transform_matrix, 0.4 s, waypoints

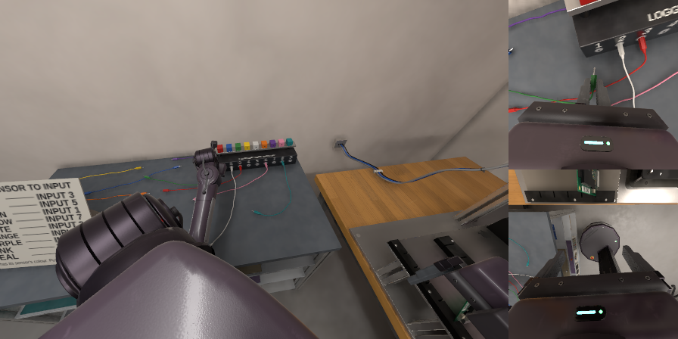R 325 -157 1118, 0 0 -100, -56 -83 0, 110. L 397 552 886, 32 35 -88, 53 -83 -14, 11. Base. Head 42 45. Camera 114 55 1463, 52 47 -71, 67 -74 0
right matrix: 0.829 -0.559 0.001 0.325 -0.559 -0.829 -0.001 -0.157 0.001 0.001 -1.000 1.118; gripper: 0.110
left matrix: 0.785 0.533 0.316 0.397 0.427 -0.835 0.347 0.552 0.449 -0.138 -0.883 0.886; gripper: 0.011
base: 0.000 0.000 0.000
head: 0.734 0.787

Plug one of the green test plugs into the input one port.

right matrix: 0.829 -0.559 0.001 0.325 -0.559 -0.829 -0.001 -0.158 0.001 0.000 -1.000 1.118
left matrix: 0.645 0.720 0.257 0.415 0.654 -0.693 0.302 0.540 0.396 -0.027 -0.918 0.871; gripper: 0.000
